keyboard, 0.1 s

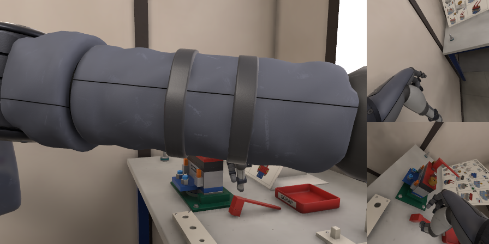R 118 229 657, 5 100 2, -10 -2 99, 22, tips 15 20 124, 15 72 125, 6 43 74, -10 40 66, -22 39 59. L -488 122 987, 0 100 0, -60 0 -80, 72, tips 15 12 123, 16 -105 124, 6 -44 74, -10 -40 66, -21 -39 60. Base. Camera 308, 0 15 99, 100 0 0

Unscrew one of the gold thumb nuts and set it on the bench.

R> a2 r4 w3 e4 x1 thumb 0 2 0 index 0 -3 0 L> x1
